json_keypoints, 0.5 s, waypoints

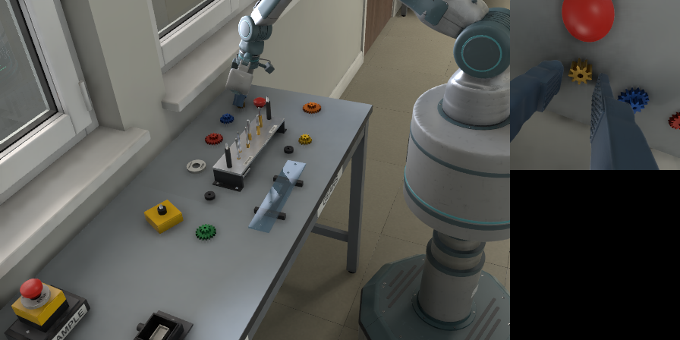R 716 142 30, 20 21 -96, -57 82 6, 36. Base. Camera -342 1108 858, 57 -55 -61, -73 -68 -8
{"arm": {"points": [692.6, 116.7, 144.6, 732.2, 119.2, 28.0, 700.2, 165.0, 31.5]}, "base": [0.0, 0.0, 0.000]}

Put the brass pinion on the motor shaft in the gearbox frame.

{"arm": {"points": [713.5, 131.9, 151.6, 731.5, 118.3, 30.5, 689.2, 155.0, 33.0]}}
